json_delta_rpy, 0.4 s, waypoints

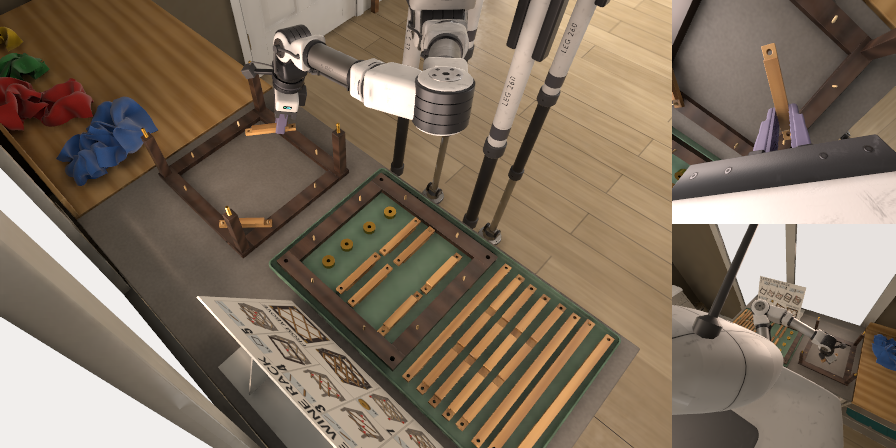R 570 -177 103, 20 -15 -97, -62 -78 -1, 15. Base. Camera 1024 527 934, -35 -41 -84, -72 70 -4

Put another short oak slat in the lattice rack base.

{"arm": {"position": {"x": -16.3, "y": -80.6, "z": -35.7}, "rotation": {"roll": -0.3, "pitch": 0.1, "yaw": -6.2}, "grip": 0.00}, "base": {"forward": 0.0, "left": 0.1, "turn_left": 0.0}}
